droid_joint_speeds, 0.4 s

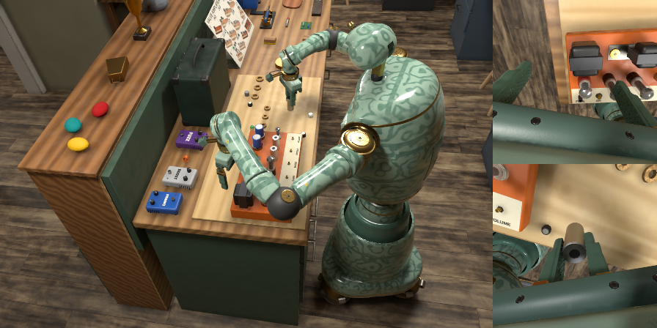R joints 94 32 -75 113 134 -128 -103, 447 -109 958, 0 0 -100, 75 -66 0, 26. L joints 112 74 -81 108 151 -138 88, 440 400 1043, 0 0 -100, 0 -100 0, 110. Torso joints 255. Base. Camera -90 1175 2079, 36 -58 -73, -89 -44 -8

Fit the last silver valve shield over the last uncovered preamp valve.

[0.36, -0.66, -0.05, -0.51, 0.28, -0.07, 0.26, 0.87, -0.01, 0.00, 0.00, 0.00, -0.01, 0.01, -0.01, 0.00, 0.002, 0.000, 0.000, 0.000]
